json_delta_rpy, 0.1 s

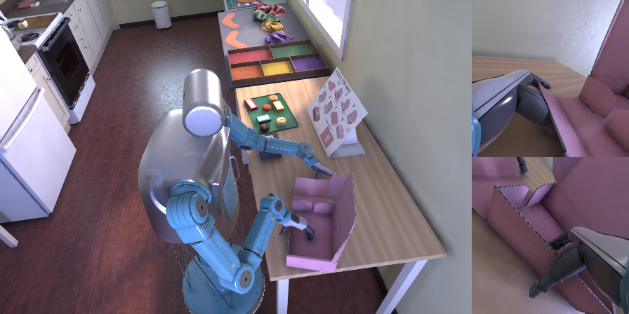R 378 -41 19, -6 -5 -100, 100 -1 -6, 96, tips 14 -10 124, 21 101 126, 3 104 124. L 519 189 19, -4 -85 -53, -99 10 -8, 96, tips 15 12 123, 21 -103 125, 4 -106 125. Base. Camera 314 -747 1166, -14 70 -70, 99 10 -9

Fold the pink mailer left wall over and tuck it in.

{"right": {"grip": 0.81}, "left": {"position": {"x": 3.9, "y": -3.7, "z": 3.0}, "rotation": {"roll": 0.2, "pitch": 1.1, "yaw": -0.8}}}
